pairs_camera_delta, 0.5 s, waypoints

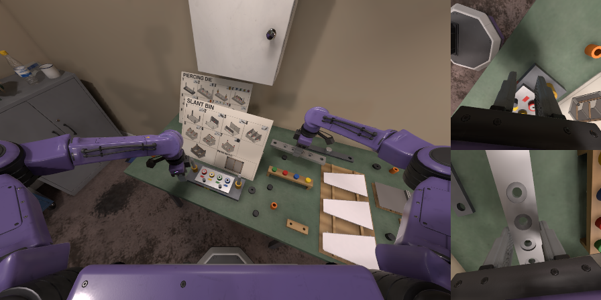R 356 2 749, 1 61 79, -45 71 -54, 44. L -181 108 654, 0 62 78, -13 -78 62, 31. Base. Head 0 52. Camera 673, 0 -62 -79

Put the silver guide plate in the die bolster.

R: position x=-56 y=+60 z=-139 rotation rx=-0.4 ry=-1.0 rz=-1.0 grip=-10 | L: position x=-1 y=+1 z=-1 rotation rx=+0.2 ry=+0.0 rz=+0.0 | base forward=+0 left=+0 turn_left=+0.0
